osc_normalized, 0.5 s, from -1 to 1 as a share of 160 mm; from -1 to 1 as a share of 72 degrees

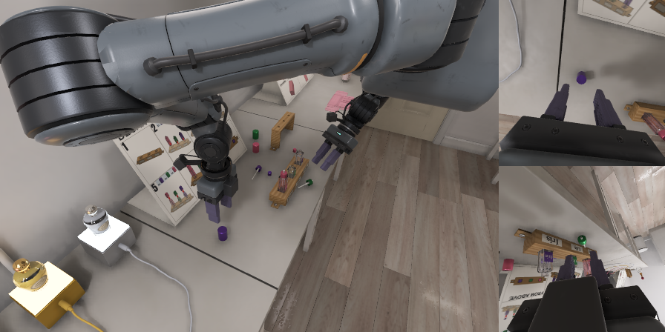R 163 -102 874, 35 57 -74, -84 54 1, 30. L 323 246 913, 0 0 -100, 1 -100 0, 46. Camera 46 624 1440, 35 -68 -64, -89 -46 0

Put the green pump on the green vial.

[0.056, 0.115, -0.210, 0.021, -0.021, 0.026, 0.35, 0.000, 0.000, 0.000, 0.000, 0.000, 0.000, 0.03]
